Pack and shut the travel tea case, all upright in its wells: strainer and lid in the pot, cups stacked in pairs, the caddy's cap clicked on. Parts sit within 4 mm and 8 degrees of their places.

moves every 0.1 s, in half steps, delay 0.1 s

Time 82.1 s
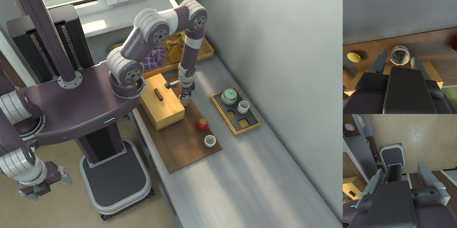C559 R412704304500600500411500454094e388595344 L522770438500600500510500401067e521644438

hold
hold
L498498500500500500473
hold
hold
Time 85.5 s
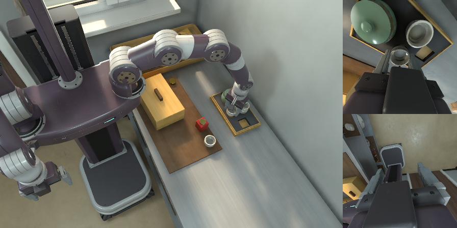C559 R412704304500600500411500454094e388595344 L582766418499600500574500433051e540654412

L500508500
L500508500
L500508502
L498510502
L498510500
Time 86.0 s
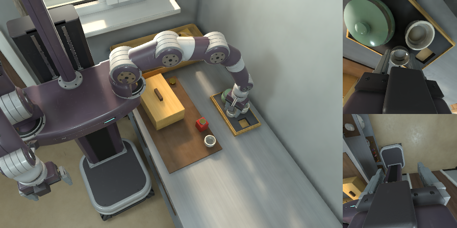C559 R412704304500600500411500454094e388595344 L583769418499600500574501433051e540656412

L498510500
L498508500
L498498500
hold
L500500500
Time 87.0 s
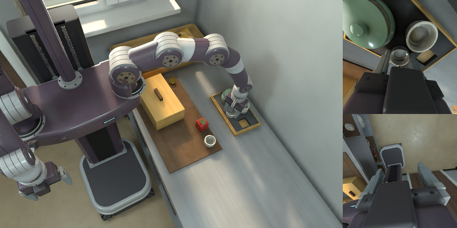C559 R412704304500600500411500454094e388595344 L582771418499600500574501433051e541659412

hold
hold
hold
L498498500500500500517
hold
hold
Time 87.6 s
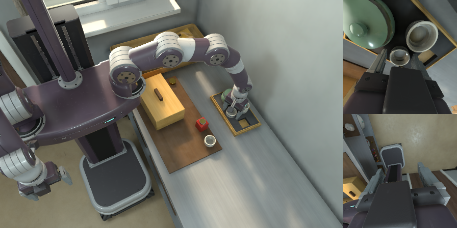C559 R412704304500600500411500454094e388595344 L582771418499600500574501433068e541658412

hold
L498488500
L496468500
L487452487
L473444463
L457450442
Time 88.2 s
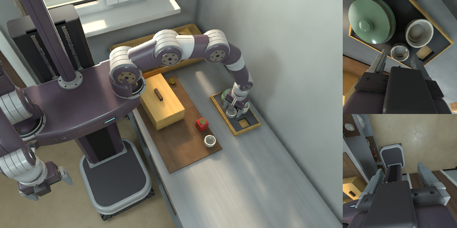C559 R412704304500600500411500454094e388595344 L582765417500600500574500433068e540652411

L446466427
L439480418
L435488414
L433492414
L433498414
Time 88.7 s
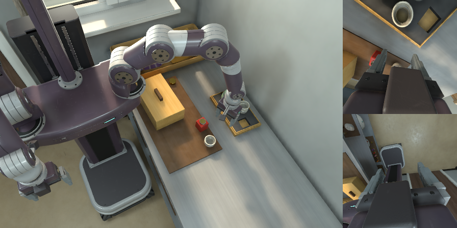C559 R412704304500600500411500454094e388595344 L567757397500600501574500433068e535638398

L439512422
L448530435
L464538455
L482536480
L492524497
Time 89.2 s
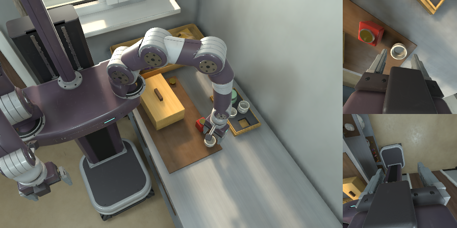C559 R412704304500600500411500454094e388595344 L553762378500600501574501433068e532638383

hold
L498500500
hold
hold
L496512502
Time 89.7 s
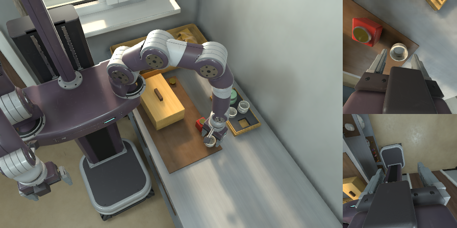C559 R412704304500600500411500454094e388595344 L552766378499600500574501433068e533641383

L496526502
L496526502
L496518502
L498508500
hold
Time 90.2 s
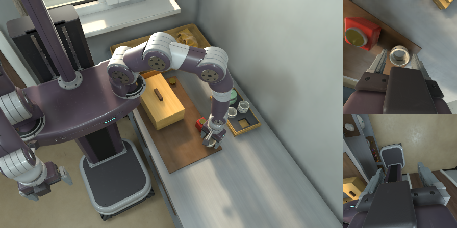C559 R412704304500600500411500454094e388595344 L552771378499600500574501433068e534646383

hold
L498498502500500500473
hold
L498498500
hold
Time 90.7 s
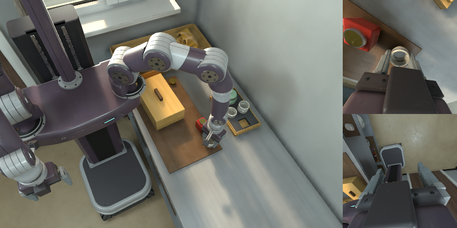C559 R412704304500600500411500454094e388595344 L552772378499600500574501433050e534647383

L498494500
L498480500
L500464504
L512450521500498500500
L524444540500496500500
L541448560500494500500
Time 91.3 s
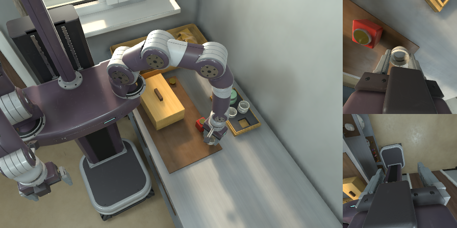C559 R412704304500600500411500454094e388595344 L553765379499600500574500433050e533641385

L553456575500494500500
L561466584502494500500
L565474584502494500500
L565478584502494498500
L561482580502494498500
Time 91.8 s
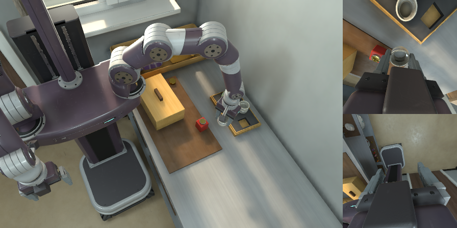C559 R412704304500600500411500454094e388595344 L568754399499600499578500437050e534636400

L555498575502494498500
L546516564
L528528541500498498500
L510534519
L501530506
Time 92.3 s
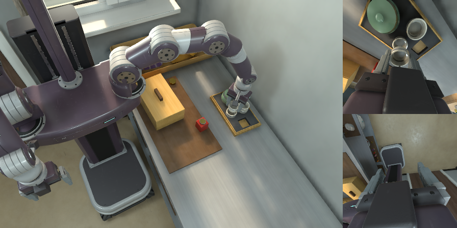C559 R412704304500600500411500454094e388595344 L582756417499600500580500440050e538645411

L500520502
L498510500
hold
hold
hold
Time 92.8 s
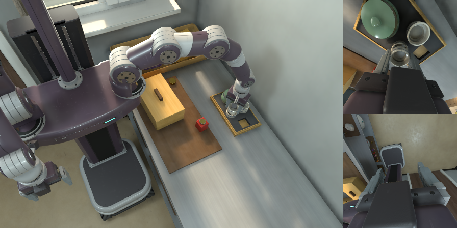C559 R412704304500600500411500454094e388595344 L582761418500600500580500441050e539649411

L498498500
L498500502
L498504504
L498508502
L500508500
L498508500
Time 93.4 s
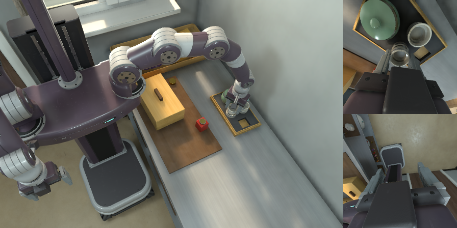C559 R412704304500600500411500454094e388595344 L582763418500600500580500441050e539651412

L498508500
L498508500
L498508500
L498508500
L498506500
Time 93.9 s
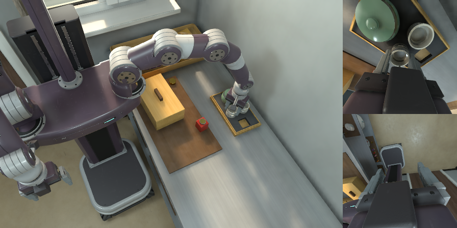C559 R412704304500600500411500454094e388595344 L582766418500600500580500441050e540653412

hold
hold
L500498500500498500516
hold
L498498500500500500500
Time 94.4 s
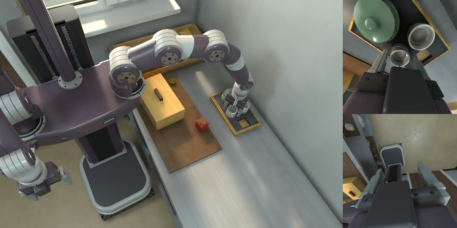C559 R412704304500600500411500454094e388595344 L582767418500600500581500441065e540654412

hold
L498492500
L498476502
L498456504
L497432506
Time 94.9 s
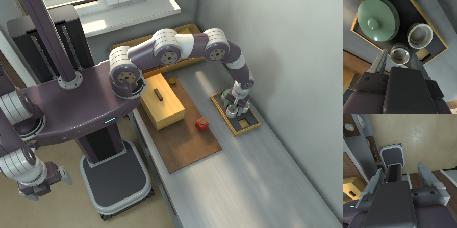C559 R412704304500600500411500454094e388595344 L583763418500600500581500441066e539652412

L491416507
L479406510
L465404515
L450406526500498502500
L438416537500496502500
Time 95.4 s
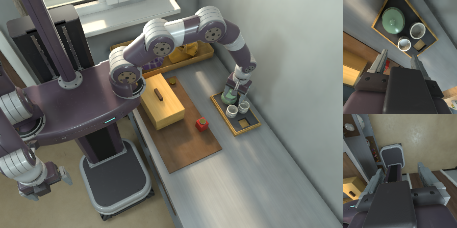C559 R412704304500600500411500454094e388595344 L577740421501600500581500441066e533633413

L428434546
L419452555500498502500
L414464561500496502500
L412474560
L412482562502496504500
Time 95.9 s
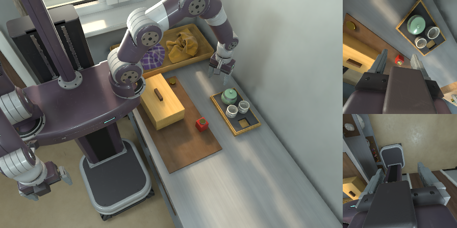C559 R412704304500600500411500454094e388595344 L557725436501600500583499444066e517614419

L410488562
L406496560500496502500
L406504558
L412518558502496502500
L420532559502496502500
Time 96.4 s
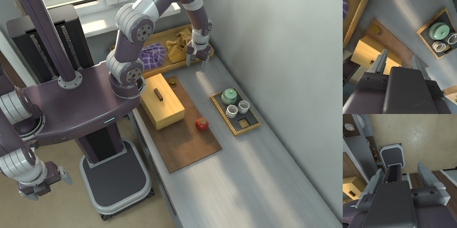C559 R412704304500600500411500454094e388595344 L533724453501600499585499447066e503608429

L425550555502496502500
L429564554
L436578544502498502500
L445588535
L460596524
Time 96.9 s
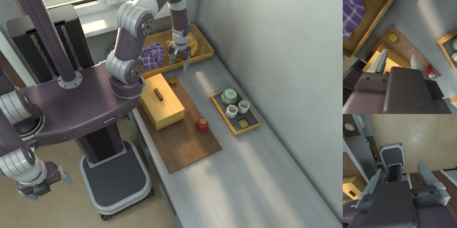C559 R412704304500600500411500454094e388595344 L514742467500600499586500449066e498618445

L472600516502498500500
L485594511
L491586505
L496564502
L496540498
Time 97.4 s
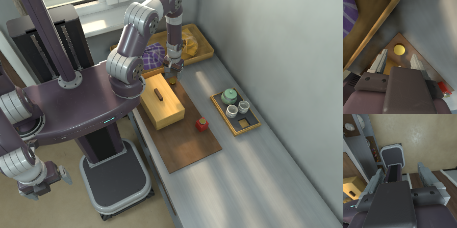C559 R412704304500600500411500454094e388595344 L509767471499600499587500450066e500640458

L496518496
hold
hold
hold
L500500500
L500500500500500500490
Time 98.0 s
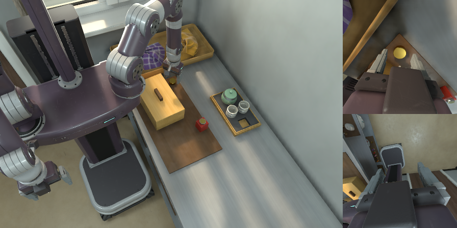C559 R412704304500600500411500454094e388595344 L509771471499600500587500450066e501645459

L498504500
L498514500
L498518498
L498516498
L498510498
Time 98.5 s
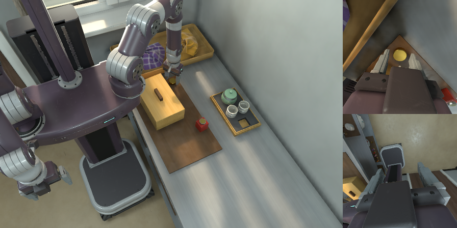C559 R412704304500600500411500454094e388595344 L509774471499600500587500450056e501648460

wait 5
L500498498
hold
hold
L500498498500500500475
hold
L498498498
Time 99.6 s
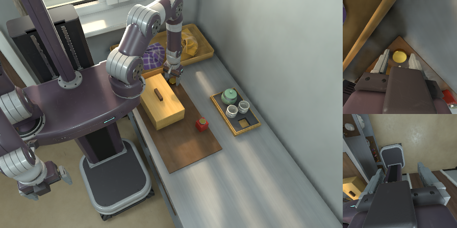C559 R412704304500600500411500454094e388595344 L509775471499600500587500450056e502649460

hold
hold
hold
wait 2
L500494498
L500478498502500500490
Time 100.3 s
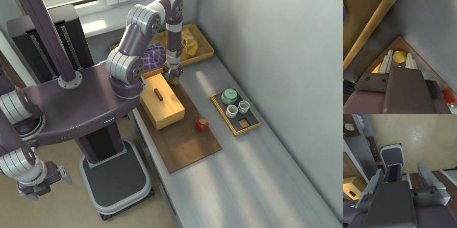C559 R412704304500600500411500454094e388595344 L509775471499600500587500450038e502649460

Re500502500 L503462492502498500500e505462494
L511450471500490500500
L521446450498482500500
L533450429498474500500
L540458413500466500500e536460433
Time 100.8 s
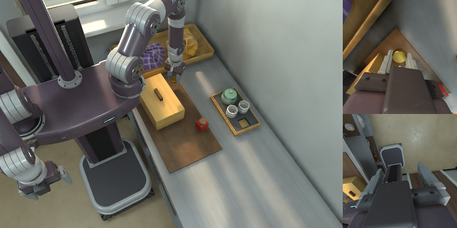C559 R412704304500600500411500454094e388595344 L512765465500600500590501456038e504639455

Re500498498 L544468414500464500500e539470427
L543476420498466502500e533480427
Re498500502 L541478419498466502500e521484420
Re498500502 L542478417500464500500e518484415
Re500496500 L540478413500464500500e521484420
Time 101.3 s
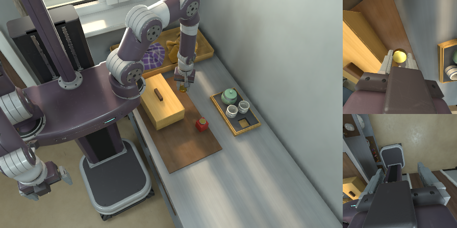C559 R412704304500600500411500454094e387596344 L523757443500600500599500488038e514631436

L540480411500466500500e523486424
L542480409498464500500e521484422
L544480408498464500500e519486423
L544480408498464500500
L542484411498466500500
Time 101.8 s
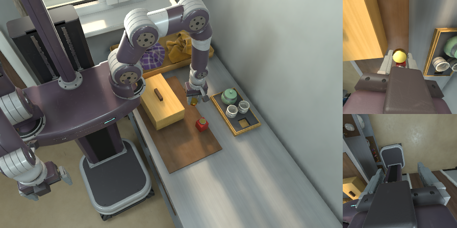C559 R412704304500600500411500454094e388595344 L533752421500600500598500519038e519626415

L537500419498468500500
L532514433498472500500
L520528460498484500500
L508534483498494498500
L501530494
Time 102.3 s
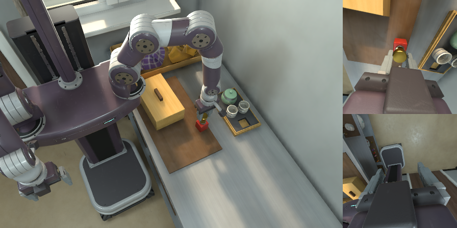C559 R412704304500600500411500454094e388595344 L544753400499600500589501546038e524629400

L498520498500498500500
hold
L498500500
hold
hold
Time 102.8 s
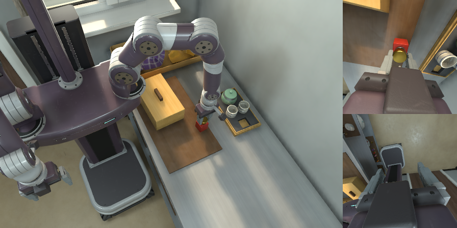C559 R412704304500600500411500454094e388595344 L545758399499600500588501548038e527633399

hold
hold
hold
L498498502
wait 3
L496500502
L496504504
L498506504
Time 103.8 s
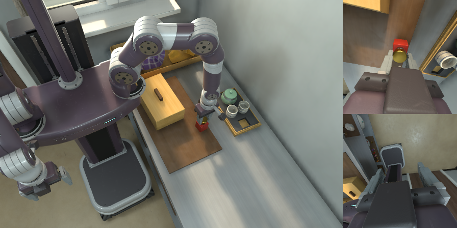C559 R412704304500600500411500454094e388595344 L544759400499600500588501548038e527633400

L498508502
L498510502
L498510500
L498508500
L498508500
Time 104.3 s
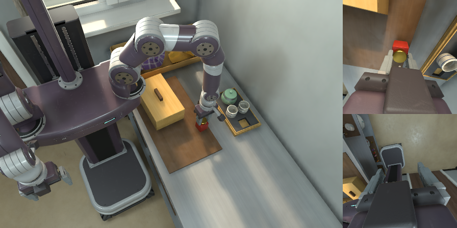C559 R412704304500600500411500454094e388595344 L544762400499600500588501548038e528636400

L498510500
L496514500
L496516500
L498500500
hold
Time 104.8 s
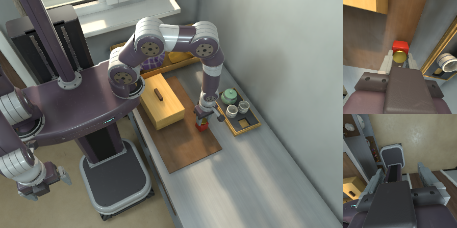C559 R411704304500600500411500454094e388595344 L544762400500600500588500548038e528637400

L500498500500500500500
hold
hold
hold
L498498500500500500522
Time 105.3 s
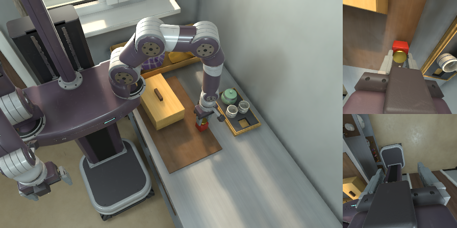C559 R412704304500600500411500454094e388595344 L544762400500600500588500548038e528637400

hold
hold
hold
L496504500500498500500
L496512502500492500500
L498520500500490500500
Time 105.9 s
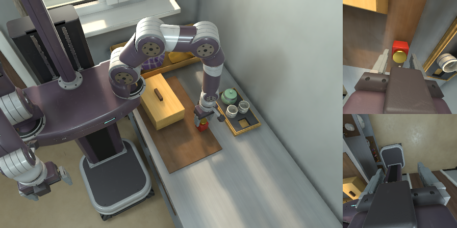C559 R412704304500600500411500454094e388595344 L544763400500600500588501548060e528637400

L498526498
L498522498
hold
hold
hold
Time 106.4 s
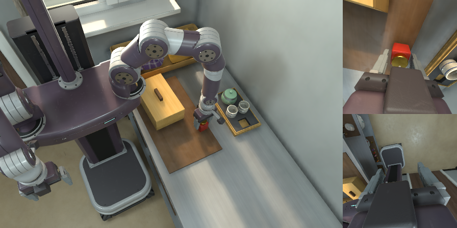C559 R412704304500600500411500454094e388595344 L544768400499600500585501552060e530642400

L496498500500500498474
hold
hold
hold
L500490500
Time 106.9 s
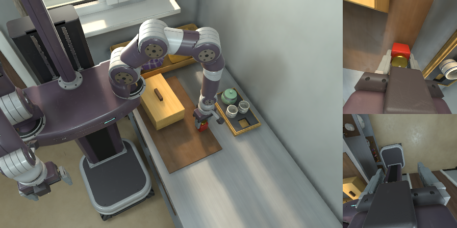C559 R412704304500600500411500454094e388595344 L544768400500600500585500552045e530642400

L500474502
L506456503
L516438503
L538434505500502502500
L562442508500504502500
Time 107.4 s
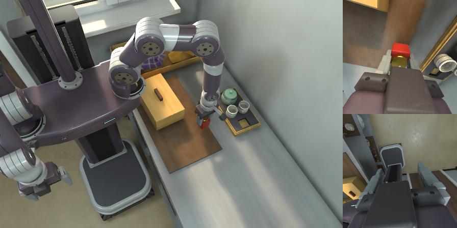C559 R412704304500600500411500454094e388595344 L546759401501600500585500552045e527634400

L584458508500506500500
L596478509500508500500
L597492511500508500500
L597498511500506498500
L596504509500506496500
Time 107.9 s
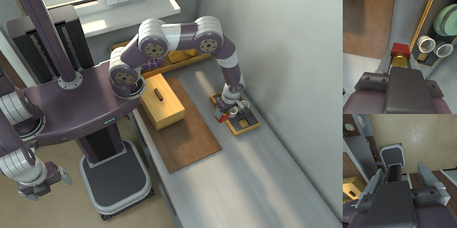C559 R412704304500600500411500454094e388595344 L566751402499600500588502547045e531635402

L596508509500508496500
L588518508500508498500
L574530505
L552538503500504496500
L528540503
